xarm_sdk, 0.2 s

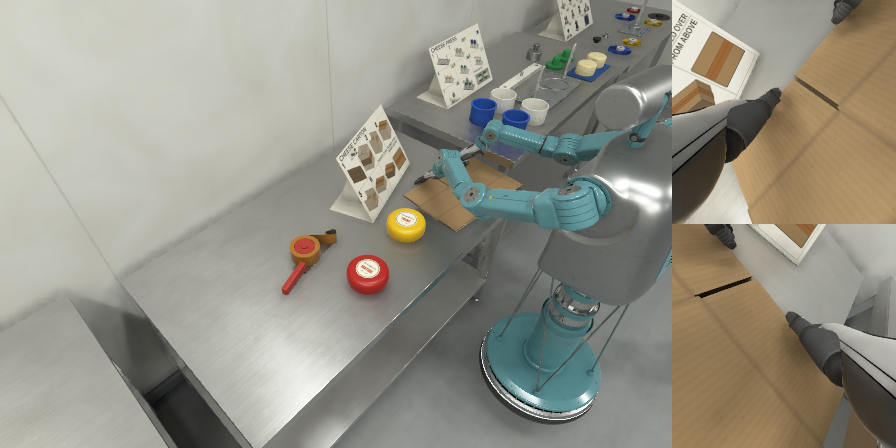R 629 -151 798, -23 -4 -97, 95 18 -24, 28, tips 56 104 75, 26 140 101, 4 153 102. L 621 74 797, -24 3 -97, -96 12 24, 29, tips 55 -104 74, 26 -141 100, 5 -153 102. Base. Camera -208 1181 1946, 58 -42 -70, -62 -79 -4
right.set_servo_cartesian([628.7, -150.8, 797.6, -166.3, 0.0, 100.7])
right.set_gripper_position(247)
right.move_thumb(56.1, 103.7, 74.6)
right.move_index(26.1, 140.4, 100.8)
right.move_middle(3.8, 152.8, 102.3)
left.set_servo_cartesian([620.5, 73.9, 797.2, 166.0, -0.1, -96.8])
left.set_gripper_position(253)
left.move_thumb(55.3, -103.6, 74.1)
left.move_index(26.4, -141.2, 100.0)
left.move_middle(4.7, -153.3, 102.3)
base.move(0.0, 0.0, 0.0)

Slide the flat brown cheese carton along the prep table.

right.set_servo_cartesian([628.8, -150.8, 797.6, -166.3, 0.0, 100.5])
right.move_thumb(55.2, 103.4, 75.0)
right.move_index(26.9, 142.6, 97.9)
left.set_servo_cartesian([620.5, 73.8, 797.1, 166.0, -0.1, -96.8])
left.set_gripper_position(256)
left.move_thumb(55.3, -103.6, 74.2)
left.move_index(27.1, -143.3, 96.9)
left.move_middle(4.6, -152.6, 102.1)
base.move(-5.5, 0.0, 0.0)
